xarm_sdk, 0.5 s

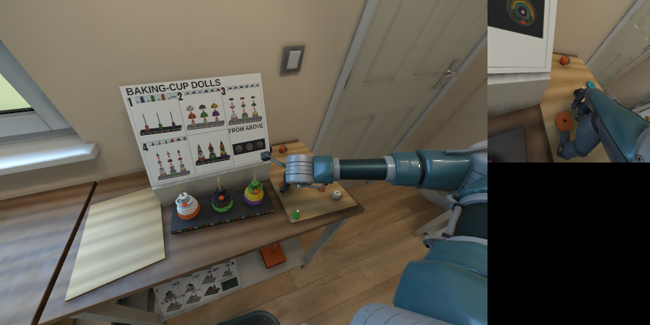R 482 -280 787, 9 10 -99, 71 -70 0, 30, tips 16 16 107, 16 78 107, 6 44 74, -10 40 66, -21 39 60. Base. Head -14 43. Camera 132 -25 1279, 71 -18 -68, -25 -97 0
arm.set_servo_cartesian([482.0, -280.2, 787.1, -179.9, -7.6, 45.3])
arm.set_gripper_position(261)
arm.move_thumb(15.8, 16.2, 107.1)
arm.move_index(16.2, 77.8, 107.4)
arm.move_middle(6.3, 43.6, 74.0)
arm.move_ring(-9.8, 40.1, 65.8)
arm.move_little(-21.5, 39.1, 59.5)
base.move(0.0, 0.0, 0.0)
head.move(-14.4, 43.1)

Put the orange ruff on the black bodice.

arm.set_servo_cartesian([482.5, -280.5, 773.5, -179.8, -6.2, 45.3])
arm.set_gripper_position(263)
arm.move_thumb(16.5, 15.7, 106.8)
arm.move_middle(6.3, 43.9, 73.5)
arm.move_ring(-9.8, 40.0, 65.9)
arm.move_little(-20.5, 38.6, 58.8)
base.move(0.0, -0.2, 0.0)
